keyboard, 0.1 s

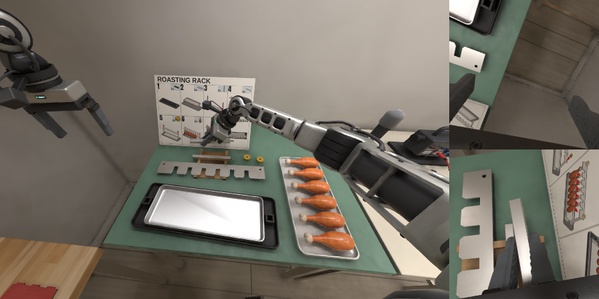R -82 408 441, -64 76 5, -1 -6 100, 13. L -365 247 304, 0 100 0, -100 0 -7, 110. Base. Head -4 46. Camera 498, 0 72 70, 100 0 0

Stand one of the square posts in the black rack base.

R> a8 r5 s11 i6 q7 x13
